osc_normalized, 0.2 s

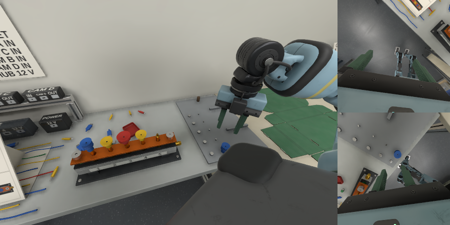R 289 -381 143, -2 8 -100, -92 -39 -1, 40. L 399 290 292, 0 0 -100, 0 -100 0, 110. Base. Head -40 40. Camera 189 -55 441, 59 -49 -64, -64 -77 0

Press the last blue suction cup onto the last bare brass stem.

[-0.050, -0.073, -0.239, 0.046, 0.024, 0.022, 0.28, 0.000, 0.000, 0.000, 0.000, 0.000, 0.000, -1.00, 0.000, 0.000, 0.000, 0.000, 0.000]
